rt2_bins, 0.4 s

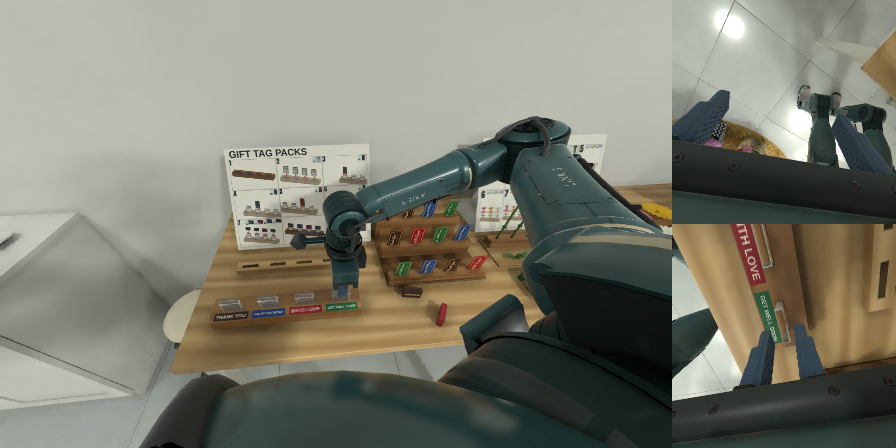R 347 -183 92, 0 0 -100, 92 -38 0, 22. L 352 378 213, 0 0 -100, 0 -100 0, 110. Base. Head -28 42. Camera 103 -39 534, 65 -35 -67, -47 -88 0

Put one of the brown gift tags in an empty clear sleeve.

0 140 93 151 128 128 128 203 128 128 128 128 128 128 0 128 128 128 128 128
